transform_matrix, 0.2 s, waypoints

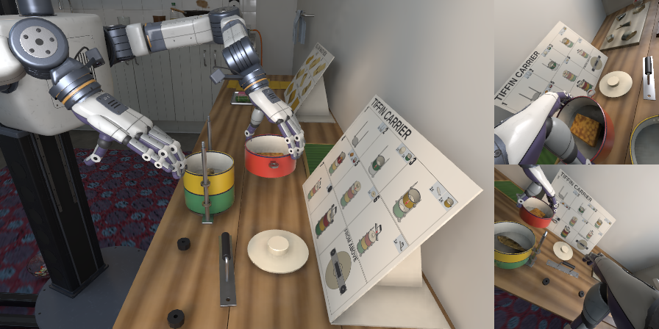R 500 -219 203, 0 0 -100, 96 29 0, 96, tips 15 -35 108, 21 127 109, 4 129 110, -13 129 106, -31 124 85. L 637 75 148, 0 0 -100, -96 27 0, 96, tips 15 18 119, 21 -118 117, 4 -115 120, -12 -112 118, -28 -108 100. Base. Camera 867 -586 473, -35 81 -47, 91 41 1
right matrix: -0.293 0.956 -0.002 0.500 0.956 0.293 -0.002 -0.219 -0.002 -0.003 -1.000 0.203; gripper: 0.096; thumb: 0.015 -0.035 0.108; index: 0.021 0.127 0.109; middle: 0.004 0.129 0.110; ring: -0.013 0.129 0.106; little: -0.031 0.124 0.085
left matrix: -0.272 -0.962 -0.003 0.637 -0.962 0.272 -0.002 0.075 0.002 0.002 -1.000 0.148; gripper: 0.096; thumb: 0.015 0.018 0.119; index: 0.021 -0.118 0.117; middle: 0.004 -0.115 0.120; ring: -0.012 -0.112 0.118; little: -0.028 -0.108 0.100
base: 0.000 0.000 0.000

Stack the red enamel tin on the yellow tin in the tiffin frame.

right matrix: -0.293 0.956 -0.003 0.499 0.956 0.293 -0.002 -0.220 -0.001 -0.003 -1.000 0.202
left matrix: -0.263 -0.965 -0.003 0.609 -0.965 0.263 -0.001 0.058 0.002 0.002 -1.000 0.194; thumb: 0.015 0.006 0.123; index: 0.021 -0.109 0.121; middle: 0.004 -0.109 0.122; little: -0.028 -0.107 0.100
